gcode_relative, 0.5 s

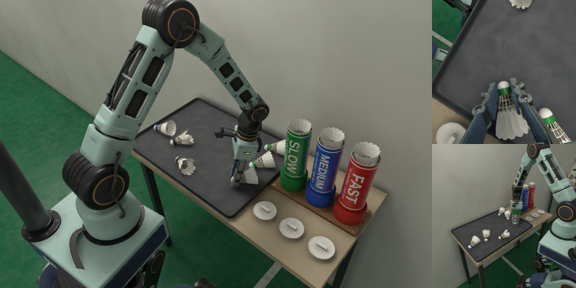R 420 -101 32, -13 16 -98, 79 62 0, 25. Camera -214 -517 845, 60 46 -66, 56 -82 -6

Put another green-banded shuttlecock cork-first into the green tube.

G91 G1 X-0.1 Y0.1 Z26.8 A0.0 B0.0 C0.0 S20.7
